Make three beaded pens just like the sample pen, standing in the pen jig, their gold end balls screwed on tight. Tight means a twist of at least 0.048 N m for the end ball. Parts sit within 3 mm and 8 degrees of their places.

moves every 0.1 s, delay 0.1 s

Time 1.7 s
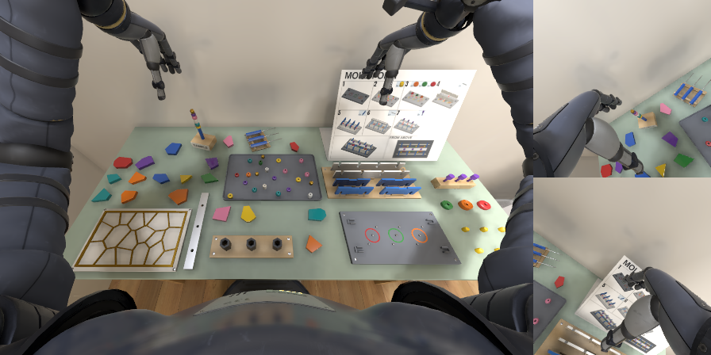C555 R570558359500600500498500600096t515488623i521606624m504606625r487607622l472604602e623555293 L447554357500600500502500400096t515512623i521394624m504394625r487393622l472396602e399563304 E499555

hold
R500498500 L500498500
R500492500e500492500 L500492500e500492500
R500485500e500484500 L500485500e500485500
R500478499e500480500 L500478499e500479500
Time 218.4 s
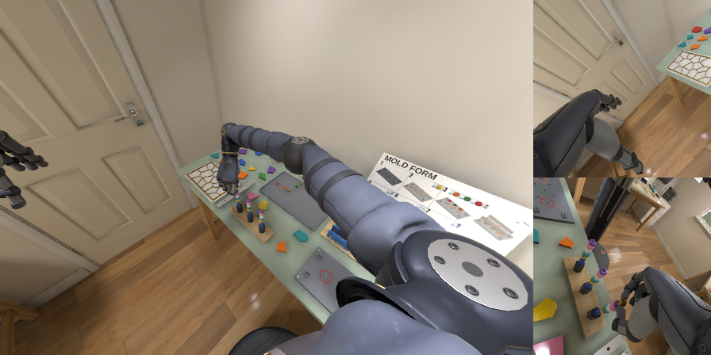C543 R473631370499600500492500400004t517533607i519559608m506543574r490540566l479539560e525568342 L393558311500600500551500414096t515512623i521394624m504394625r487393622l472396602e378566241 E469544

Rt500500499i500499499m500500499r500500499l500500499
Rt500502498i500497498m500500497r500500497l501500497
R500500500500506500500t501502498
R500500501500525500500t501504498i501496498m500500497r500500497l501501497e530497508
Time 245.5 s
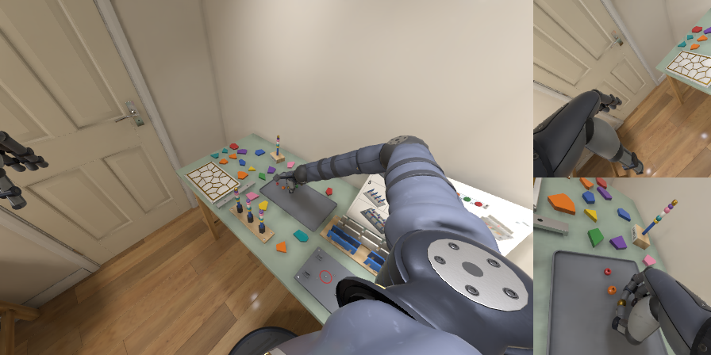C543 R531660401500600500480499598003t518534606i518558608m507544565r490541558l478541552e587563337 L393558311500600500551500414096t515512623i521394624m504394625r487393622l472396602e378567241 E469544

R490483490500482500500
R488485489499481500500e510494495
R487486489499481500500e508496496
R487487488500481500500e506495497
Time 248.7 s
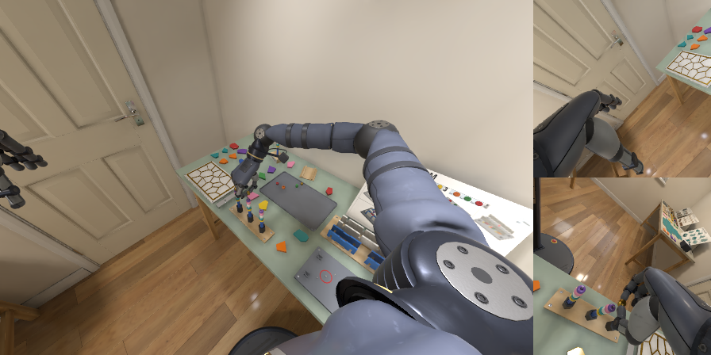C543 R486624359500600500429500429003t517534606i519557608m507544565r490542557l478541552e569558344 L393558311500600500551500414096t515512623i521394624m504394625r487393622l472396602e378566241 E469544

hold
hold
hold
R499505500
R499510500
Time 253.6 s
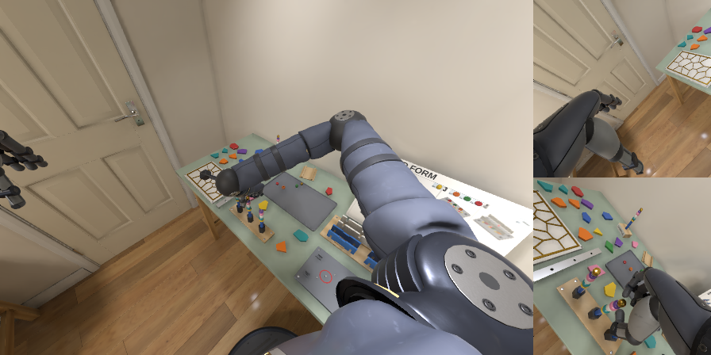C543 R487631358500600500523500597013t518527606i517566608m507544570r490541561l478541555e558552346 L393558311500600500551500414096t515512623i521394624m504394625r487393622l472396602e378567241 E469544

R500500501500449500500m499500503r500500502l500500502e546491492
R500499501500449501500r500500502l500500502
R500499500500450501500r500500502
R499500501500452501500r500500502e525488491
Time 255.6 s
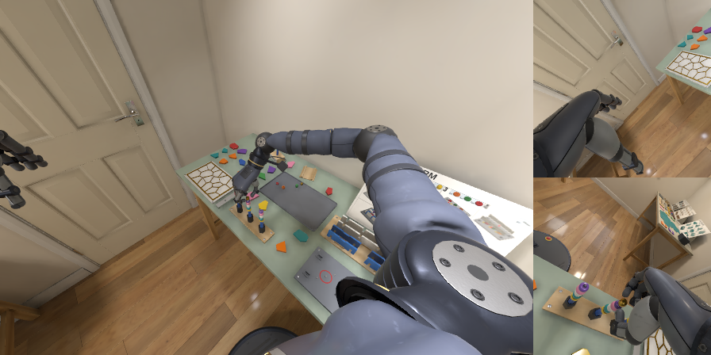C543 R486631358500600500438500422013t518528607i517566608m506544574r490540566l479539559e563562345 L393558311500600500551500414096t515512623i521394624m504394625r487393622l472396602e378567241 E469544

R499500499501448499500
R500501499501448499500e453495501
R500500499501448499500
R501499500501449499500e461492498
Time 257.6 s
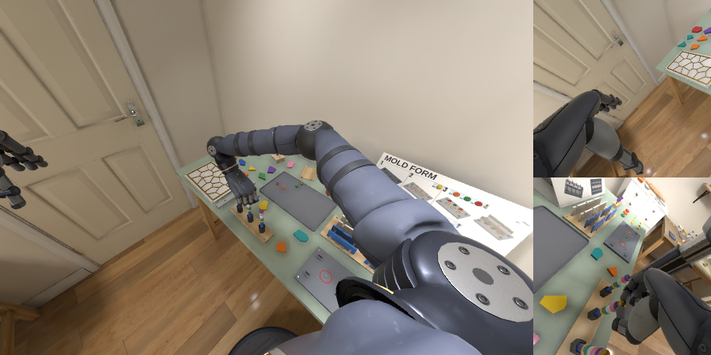C543 R487631358500600500572500430004t517532606i518558608m506544573r490540565l479539559e534559345 L393558311500600500551500414096t515512623i521394624m504394625r487393622l472396602e378567241 E469544

R500500500500525500500t501504498i501496498m500500497r500500497
R500500501500543500500m500500497r500500497l501501498
R500500502500551500500m500500497r500500497l500500498e529506503
R500500501500552500500t500503499m500500497l500500498
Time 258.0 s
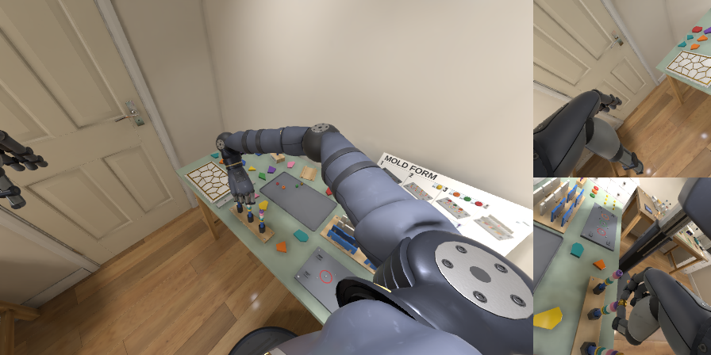C543 R486631358501600500517500401002t518534606i519558607m506544568r490540561l479540555e541561346 L393558311500600500551500414096t515512623i521394624m504394625r487393622l472396602e378567241 E469544

R500499501500552501500m500500497r500501497l500500498e542500502
R500499501500552501500
R500499501500552501500m500501497l500501498e548496497
R501500501500552501500
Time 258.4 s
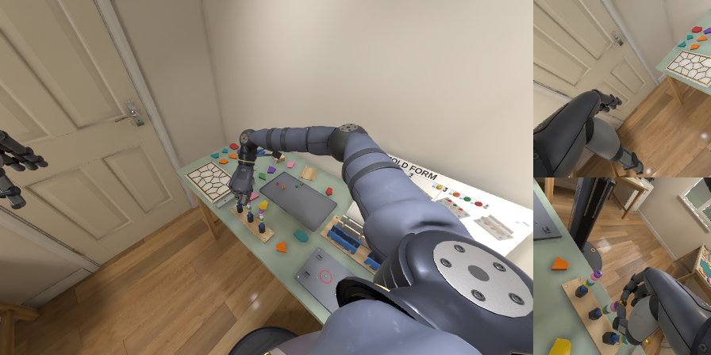C543 R486631358501600500444501417003t517534606i519558608m506545565r490541558l478540553e560561346 L393558311500600500551500414096t515512623i521394624m504394625r487393622l472396602e378567241 E469544

R501500501500552501500r500501499l500501499
R501500500500551501500e543488490
R501499500501547501500
R501499500501543500500
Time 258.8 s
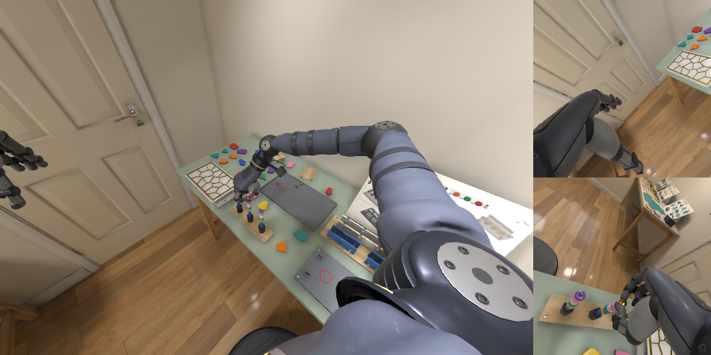C543 R486630359501600500405501468003t517534606i519558608m506545564r490542558l478541552e577556342 L393557311500600500551500414096t515512623i521394624m504394625r487393622l472396602e378567241 E469544

R500499500500537500500e512476495
R500500500500530501500
R501500499500526501500e503483498
R501500499500526500500e505498498
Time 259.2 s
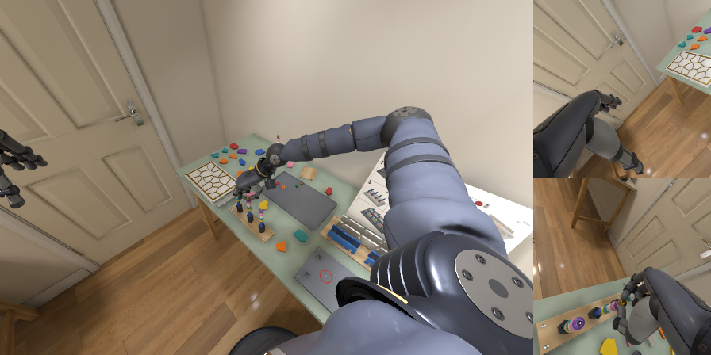C543 R487631359500600500401501514003t517534606i519558608m506545564r490542558l478541552e580548340 L393558311500600500551500414096t515512623i521394624m504394625r487393622l472396602e378567241 E469544

R501500499500528500500e509512497
R501500500500531500500
R501499500500533500500
R500499500501537500500
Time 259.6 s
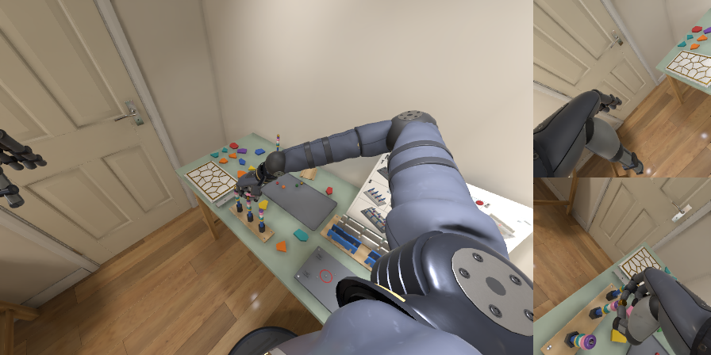C543 R487630359500600499421501561003t517534606i519558608m506545564r490542558l478541552e582552340 L393557311500600500551500414096t515512623i521394624m504394625r487393622l472396602e378566241 E469544

R500500500501543500500
R500500500500548500500e473510510
R500500499500551500500
R500500499500552499500
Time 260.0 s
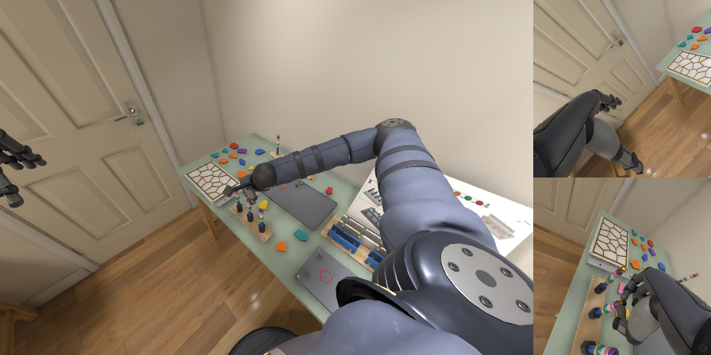C543 R487630359499600499470500595003t517534606i519558608m506545564r490542558l478541552e573557343 L393557311500600500551500414096t515512623i521394624m504394625r487393622l472396602e378566241 E469544

R500500499500552499500e451510509
R500500498500552499500
R500500498500552499500e454513503
R500501498499552499500e456507501
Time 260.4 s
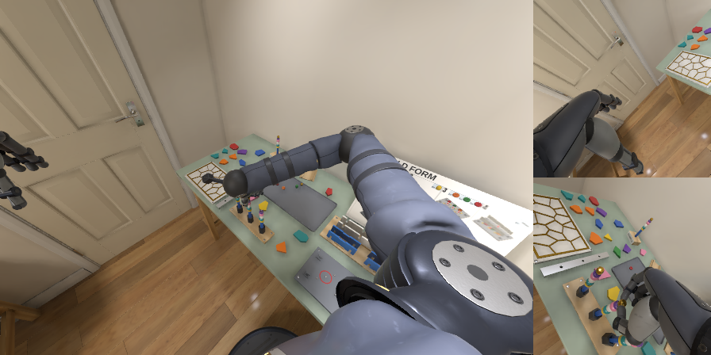C543 R488631358498600500553501585003t517534606i519558608m506545564r490542558l478541552e554563346 L393558311500600500551500414096t515512623i521394624m504394625r487393622l472396602e378567241 E469544

R499501498499552499500e458488501
R499500498499543499500e465480500
R500499499500523499500t502503499
hold
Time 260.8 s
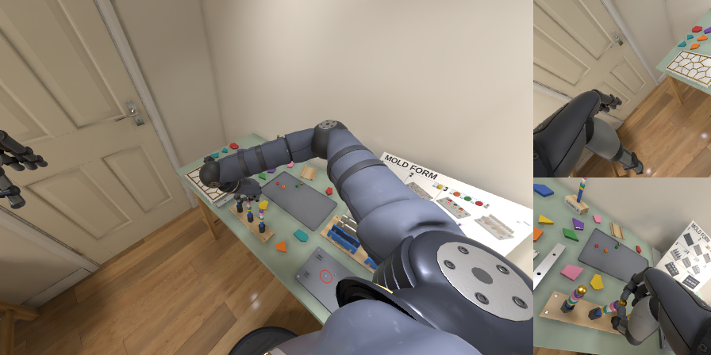C543 R488631358499600501587500550003t518534606i519558608m506545564r490542558l478541552e542558346 L394558311500600500551500414096t515512623i521394624m504394625r487393622l472396602e379567241 E469544

R501500499
hold
hold
R500499500t500502499i500498499
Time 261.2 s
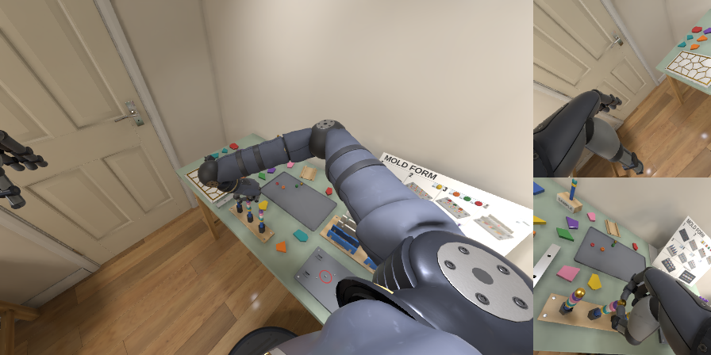C543 R487631358499600500587500550003t519534606i519558608m506545564r490542558l478541552e541559346 L393558311500600500551500414096t515512623i521394624m504394625r487393622l472396602e378567241 E469544

Rt500501500i500499500
Rt500499500i500501500
R500501500500497500500t500497501i500503500
R500501501500479500500t500496500i500504499
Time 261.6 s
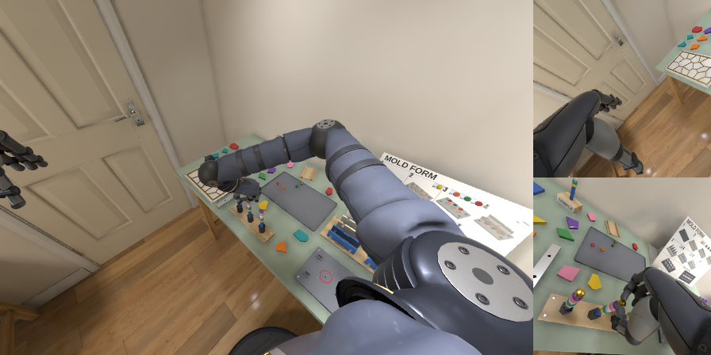C543 R487631358499600500586500551006t518532607i518560608m506545564r490542558l478541552e541559346 L393558311500600500551500414096t515512623i521394624m504394625r487393622l472396602e378567241 E469544

R501500501500459500500t500494500i499506500m500499502r500499502l500499501e522487502
R501499501500450500500t499497499i499505500m500499505r500500503l500499504
R501499501500449500500m500499507r500500504l500499503e535485500
R501500501500448500500m500500506r500500502
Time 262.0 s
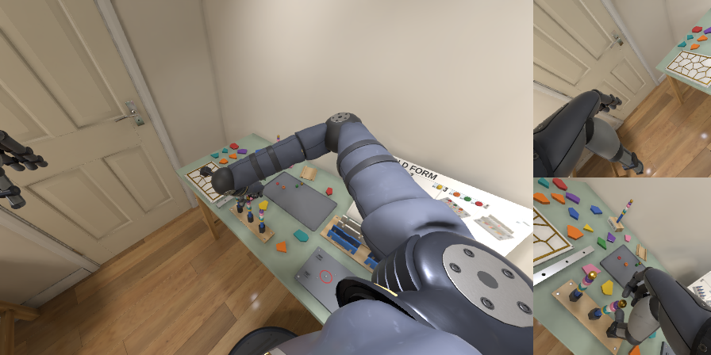C543 R488631358500600500535500594013t518527606i518566608m506544569r490541561l478540555e553553347 L393558311500600500551500414096t515512623i521394624m504394625r487393622l472396602e378567241 E469544

R500500501500448500500m500500505r500500502l500500502e543490495
R500500500500449501500r500500502
R499500500500449501500e544492490
R500500501500448501500r500500502l501500502
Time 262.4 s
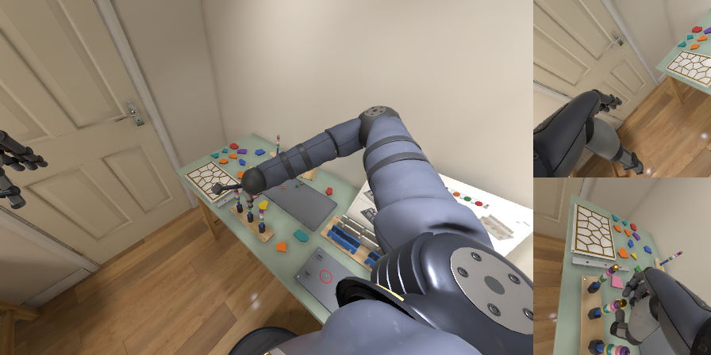C543 R487631358500600500460500592013t517527606i517566608m506543574r490541563l478540557e571549344 L393558311500600500551500414096t515512623i521394624m504394625r487393622l472396602e378567241 E469544

R499499501499450500500r500500502e529487490
R499499501499459501500
R498499501500468501500r500499501l500499501e503482497
R499500501500472501500
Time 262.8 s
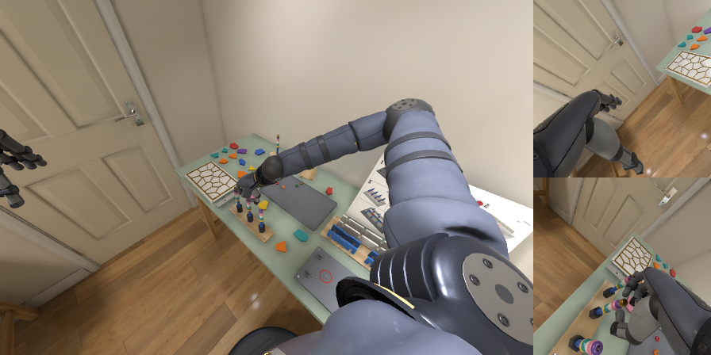C543 R487631358501600500412501547013t517527606i517566608m506543574r490541565l479539559e578543341 L393558311500600500551500414096t515512623i521394624m504394625r487393622l472396602e378567241 E469544

R499500501499474500500r500499501
R500499502500477500500e489487501
R499498502501480501500e504507500
R500501500500481501500
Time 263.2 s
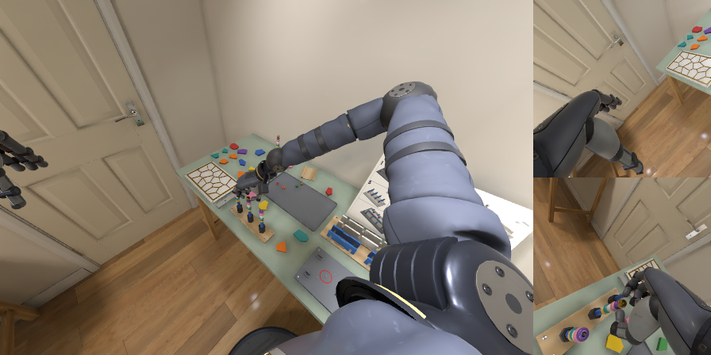C543 R487631359500600500402500519013t517527606i517566608m506543574r490540566l478539559e576539341 L393558311500600500551500414096t515512623i521394624m504394625r487393622l472396602e379567241 E469543

R500501499500481500500e511531501
R500500500500481500500
R500500500500475500500
R499499499500466500500
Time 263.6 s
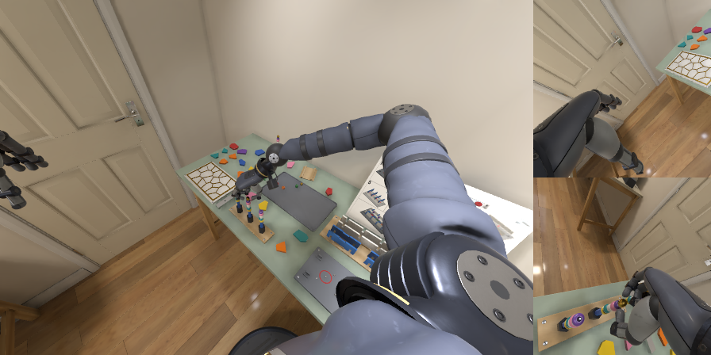C543 R487631359501600500402501482013t517527606i517566608m506543574r490540566l478539559e578550341 L393558311500600500551500414096t515512623i521394624m504394625r487393622l472396602e378567241 E469544

R499500499500460500500
R499500499500455500500e471514509
R499500499500450500500
R499499499500448500500
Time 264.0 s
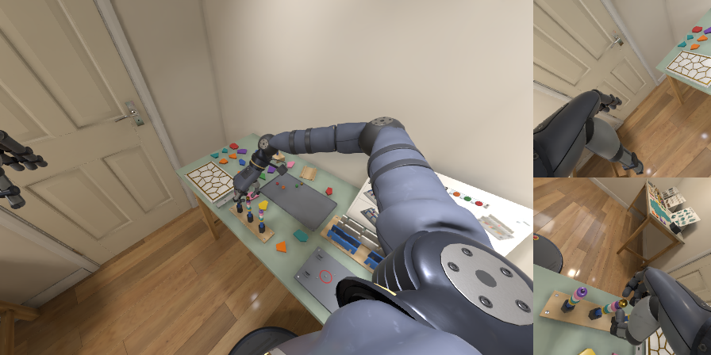C543 R486630358500600500436500424013t517527606i517566608m506543574r490540566l478539559e567557345 L393557311500600500551500414096t515512623i521394624m504394625r487393622l472396602e378566241 E469544

R499500498500448499500e450506507
R500501498500448499500
R500500499501448499500e452500501
R501501499501448499500
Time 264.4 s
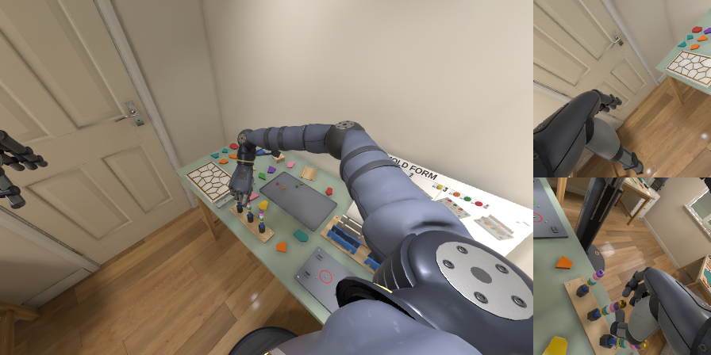C543 R486631358499600500497500400013t517527606i517566608m506543574r490540566l478539559e548560346 L393558311500600500551500414096t515512623i521394624m504394625r487393622l472396602e378567241 E469544

R501500500501448499500e460494497
R501500500501448499500
R501499500502452499500
R501500500501471499500
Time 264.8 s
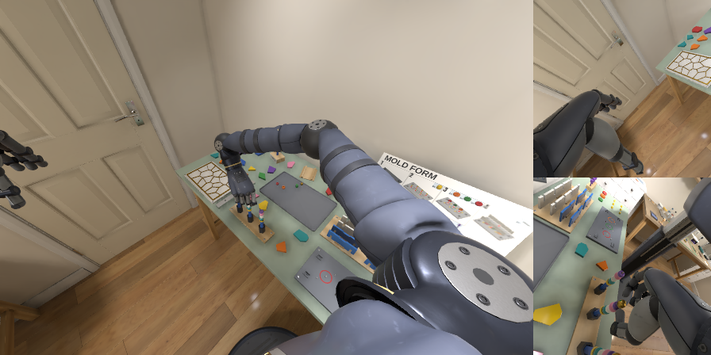C543 R486631357499600500565500424013t517527606i517566608m506543574r490540566l478539559e535558345 L393558311500600500551500414096t515512623i521394624m504394625r487393622l472396602e378567241 E469544

R501500501501490499500
hold
hold
hold
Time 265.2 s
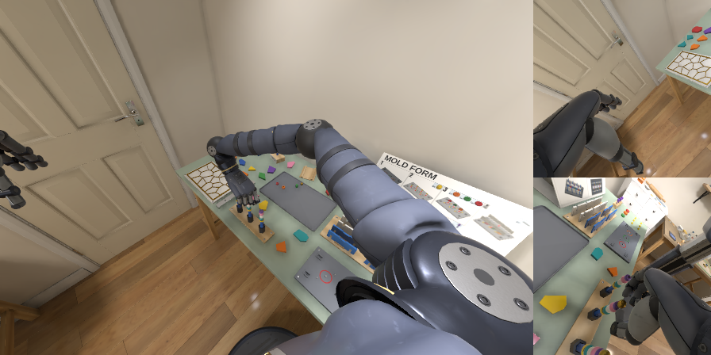C543 R487631357500600500572500431013t517527606i517566608m506543574r490540566l478539559e533558345 L393558311500600500551500414096t515512623i521394624m504394625r487393622l472396602e378567241 E469544

Rt500501500i500499500
R500499500t500505500i500495500
hold
Ri501495500
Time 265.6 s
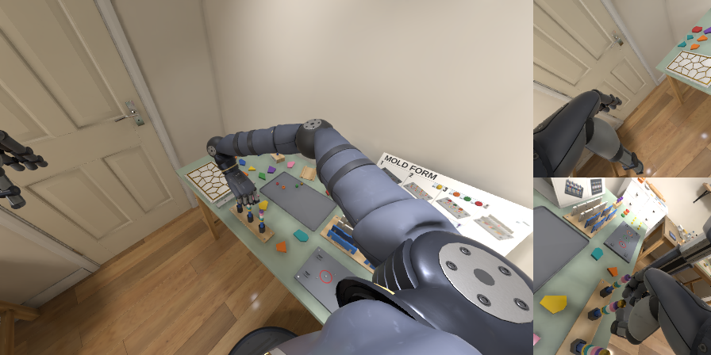C543 R487631358500600500572500430007t517531606i518563608m506543574r490540566l478539559e533558345 L393558311500600500551500414096t515512623i521394624m504394625r487393622l472396602e378567241 E469544

Rt500502500i501495500
Ri501495500
Ri500494499
R500500500500513500500t500500499i500498498e502500501
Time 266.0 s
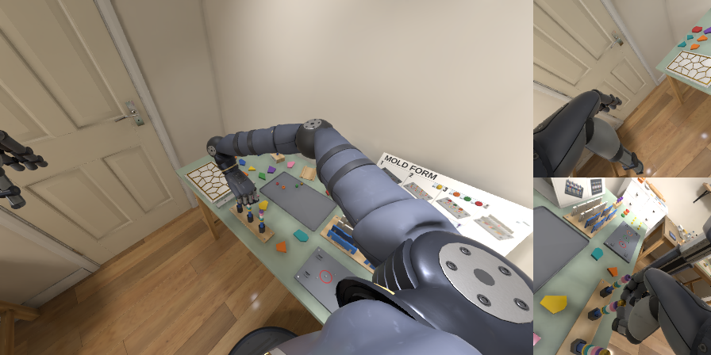C543 R487631358500600500572500430004t517532607i518558609m506543574r490540566l478539559e533558345 L393558311500600500551500414096t515512623i521394624m504394625r487393622l472396602e378567241 E469544

R499500500500534500500t501503498i501498497m500500497r500500497l501501498
R500501501500547500500e524506503
R500501501500551501500t500504499i500496499m500500497r500500497l501500497
R500500502500552501500t500503499m500500497r500500497l500500498e539502503
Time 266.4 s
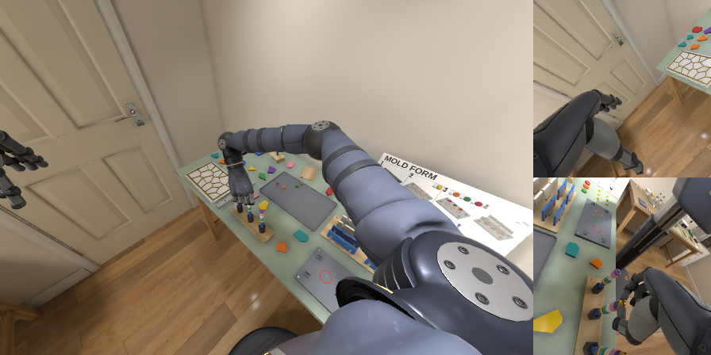C543 R486631358500600501510501401002t517534606i518558607m506544570r490540563l479539557e542560346 L393558311500600500551500414096t515512623i521394624m504394625r487393622l472396602e378567241 E469544

R501499501500552500500m500500497l500500498
R501500501500552500500m500500497r500500497l500500498e547498499
R500500501500552501500
R501500501500552501500m500500497r500501498l500501498e549493493
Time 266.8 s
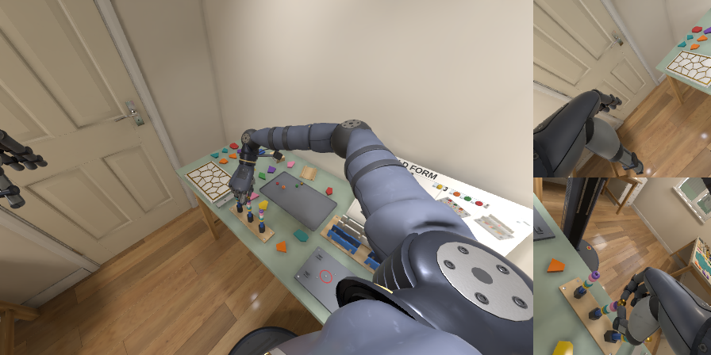C543 R486630359501600500446501416002t517534606i518558608m506544567r491540560l479540554e561558346 L393557311500600500551500414096t515512623i521394624m504394625r487393622l472396602e378567241 E469544

R502500501500552501500
R501500500500549501500e539487491
R501500500500544501500m500501499r499501499l500501499
R501501500501539501500e519480493
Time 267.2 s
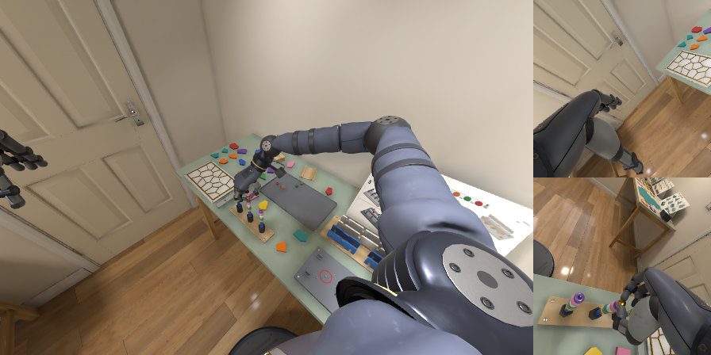C543 R486631359501600499404501472002t517534606i518558608m506544565r490541559l479541553e576553342 L393558311500600500551500414096t515512623i521394624m504394625r487393622l472396602e378567241 E469544

R501501500501533501500
R500500499500526500500
R500500499500523500500
R501501499500523500500e498487499
